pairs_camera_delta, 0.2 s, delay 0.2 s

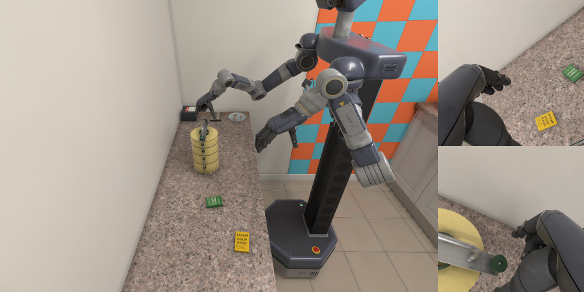R -75 -160 1238, 3 81 58, -96 -13 23, 61, tips 15 -5 125, 15 97 126, 6 43 74, -10 40 66, -21 39 59. L 186 -4 744, 3 81 59, 100 -1 -4, 96, tips 15 12 123, 21 -106 124, 4 -106 125, -13 -107 122, -28 -104 102. Base. Camera 872, -3 -81 -58

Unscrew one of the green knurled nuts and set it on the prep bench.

R: position x=+0 y=+5 z=+3 rotation rx=+0.5 ry=+13.1 rz=+9.3 grip=-18 thumb thumb_x=+0 thumb_y=+14 thumb_z=-1 index index_x=+0 index_y=-14 index_z=-1 middle middle_x=+0 middle_y=+0 middle_z=+1 ring ring_x=+0 ring_y=+0 ring_z=+1 little little_x=+1 little_y=+0 little_z=+0 | L: position x=+0 y=+0 z=+0 | base forward=+0 left=+0 turn_left=+0.0
